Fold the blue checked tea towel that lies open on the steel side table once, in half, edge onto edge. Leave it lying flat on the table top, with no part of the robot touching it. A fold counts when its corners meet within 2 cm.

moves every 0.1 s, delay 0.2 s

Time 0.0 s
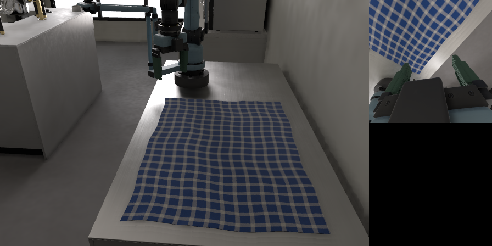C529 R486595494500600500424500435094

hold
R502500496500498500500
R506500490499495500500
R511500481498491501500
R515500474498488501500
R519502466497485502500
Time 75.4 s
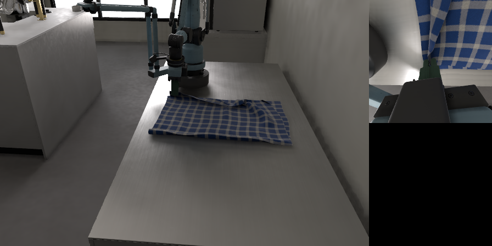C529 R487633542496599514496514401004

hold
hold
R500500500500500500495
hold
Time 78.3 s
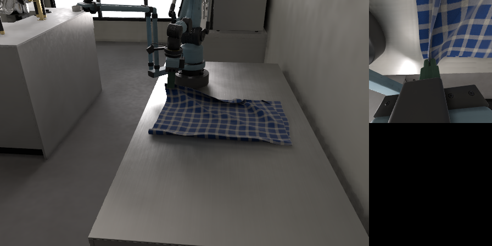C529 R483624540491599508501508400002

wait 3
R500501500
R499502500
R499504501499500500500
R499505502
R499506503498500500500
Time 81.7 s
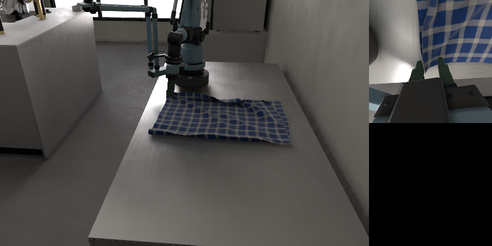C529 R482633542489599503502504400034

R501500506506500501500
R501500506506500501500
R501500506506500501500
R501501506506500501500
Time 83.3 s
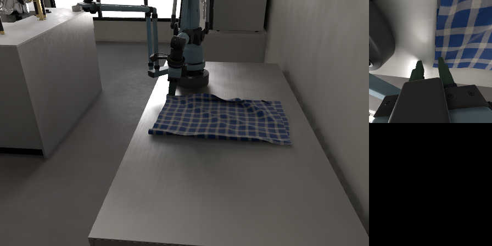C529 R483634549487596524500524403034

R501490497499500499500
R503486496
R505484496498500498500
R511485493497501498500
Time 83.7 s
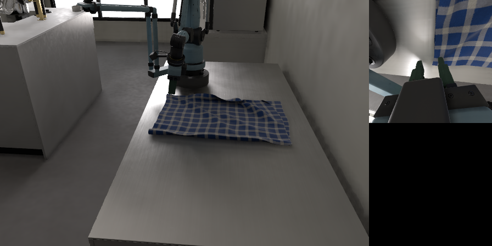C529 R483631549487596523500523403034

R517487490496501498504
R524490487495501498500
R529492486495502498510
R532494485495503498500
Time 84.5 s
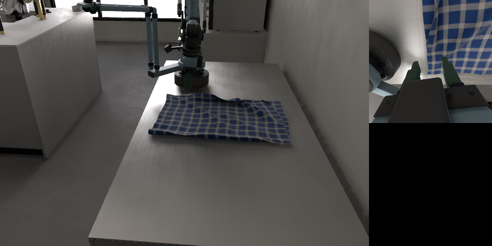C529 R501623540493599512497512401050

R531499491497502498506
R531500492496501498500
R531501492496501497504
R532501492497502497500
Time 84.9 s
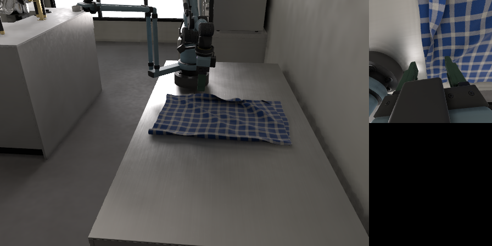C529 R514622536495600508494508400062

R531501491497502498504
R532503492497501498500
R531504493497501498500
R528504494
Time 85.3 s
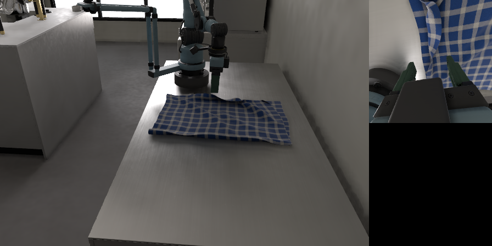C529 R527623532498600503492503400070

R523503496499501499500
R518503497
R513503498499500499500
hold
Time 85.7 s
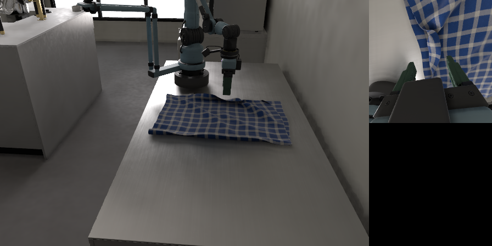C529 R538624530499600501491501400070

hold
R500500500
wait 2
R501502499
R502504498
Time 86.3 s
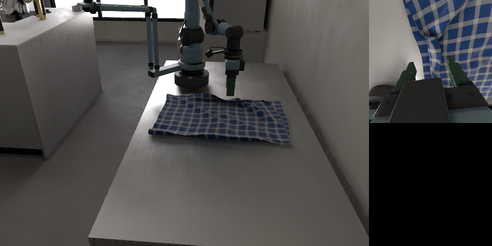C529 R541625530500600500491500400070

R503507497
R503509498
R504512498
R504514499
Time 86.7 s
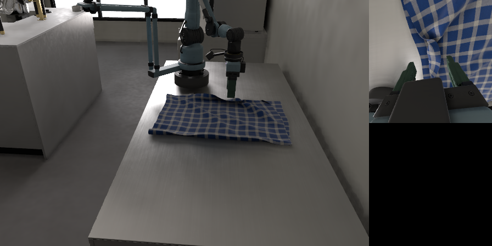C529 R541627529500600500491500400070

R503513500
R502512502
R502509502
R501506502
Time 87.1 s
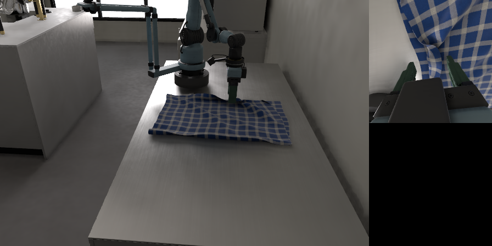C529 R543632529500600500491500400070

R501503502
R501501503
R501500504
R500500505
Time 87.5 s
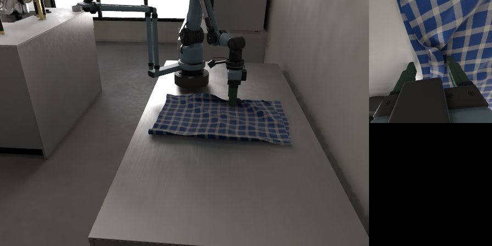C529 R543635530500600500491500400070

R500499507
R500498508
R500496508
R501495507
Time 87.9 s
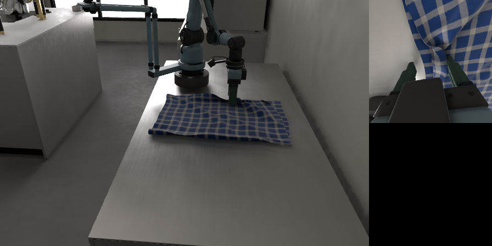C529 R543634532500600500491500400070

R501495507
R501497508
R501497508
R501497508
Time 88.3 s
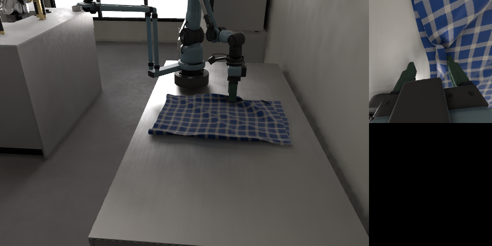C529 R544633535500600500491500400070

R501498508
R501499508
R501501508
R501503508
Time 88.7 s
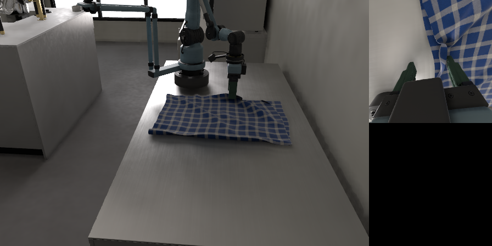C529 R544632538500600500491500400070

R501504508
R501504508
R500504506
R500505505
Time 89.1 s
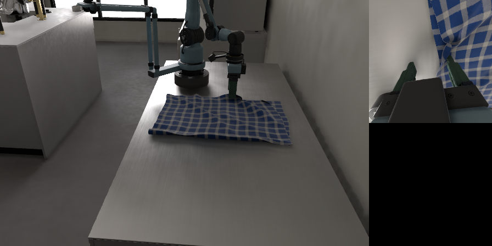C529 R545633542500600500491500400070

R500504504
R500503503
hold
hold
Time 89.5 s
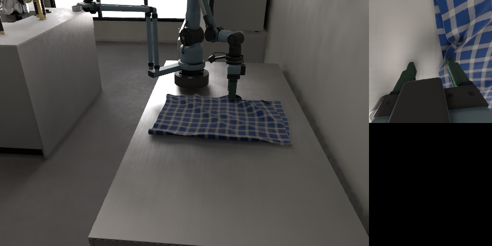C529 R545634544500600500491500400070

hold
R500496499
R500492499500501500500
R501488498
R502486497500502500500
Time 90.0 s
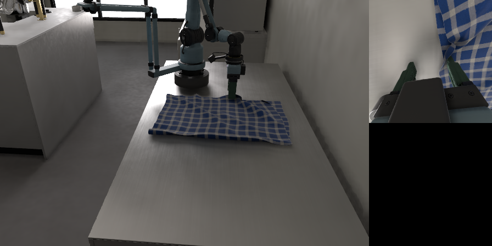C529 R545634544500600500491500400070

R504487495500504500500
R506489495500505500500
R511491493500507500500
R516493493500508500500
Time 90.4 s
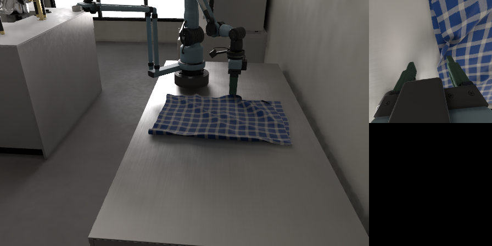C529 R546628542500600500487500401070

R520496491500510500500
R522497491500511500496
R523497491500512500500
R523498492500511499500
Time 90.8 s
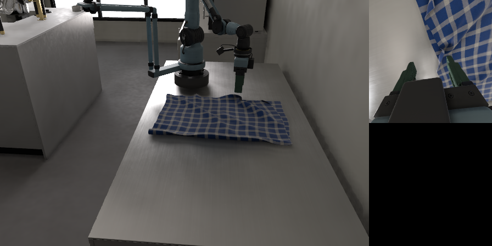C529 R552626539500600500475500403070

R523499492500511499506
R522500492500511500497
R521501493500511500500
R520502493499511500494
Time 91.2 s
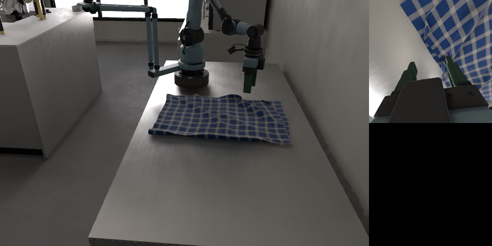C529 R562625536500600500459500409066

R520503492499511499500
R521504492500511499500
R518504493500510500500
R515504494500508500500
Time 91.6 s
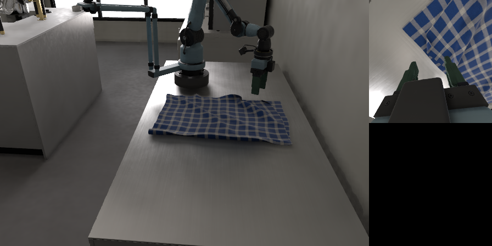C529 R570626533500600499446500416060

R511503496500506500500
R508502497500505500500
hold
R501501499
